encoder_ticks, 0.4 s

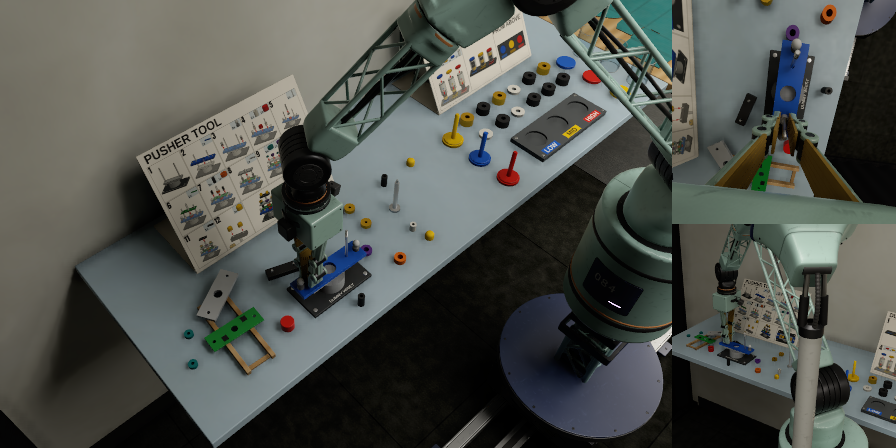R joints 32 40 99 0 41 -32, 704 -420 88, 0 0 -100, 0 100 0, 15. Torso joints 105. Base. Camera 1187 209 1197, -42 -48 -77, -75 66 0
2412,2502,3176,2050,2511,1683,15,105,0,0,2048

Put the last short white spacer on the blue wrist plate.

2412,2503,3177,2049,2511,1684,30,105,0,0,2048
